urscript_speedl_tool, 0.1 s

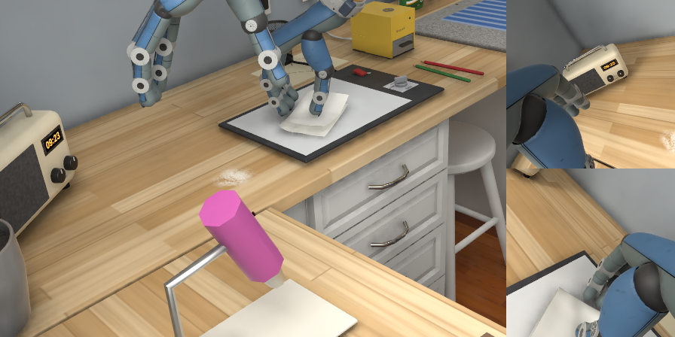R 32 561 1297, 0 100 -2, -91 1 42, 41, tips 26 41 198, 37 108 200, 7 108 199, -22 109 194. L -96 357 953, 0 100 0, 100 0 -8, 154, tips 27 17 196, 37 -167 198, 7 -168 200, -22 -169 194. Camera 1368, -5 47 88, 99 11 0

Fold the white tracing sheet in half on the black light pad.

speedl(in_tool([0.002, 0.000, 0.017, 0.00, 0.00, 0.00]), a=5) # right
rq_move(186) # right
set_thumb([0.000, 0.000, 0.000]) # right
set_index([0.000, 0.000, 0.000]) # right
set_middle([0.000, 0.000, 0.000]) # right
set_ring([0.000, 0.000, 0.000]) # right
speedl(in_tool([0.000, 0.000, 0.000, 0.00, 0.00, 0.00]), a=5) # left
rq_move(0) # left
set_thumb([0.000, 0.000, 0.000]) # left
set_index([0.000, 0.000, 0.000]) # left
set_middle([0.000, 0.000, 0.000]) # left
set_ring([0.000, 0.000, 0.000]) # left
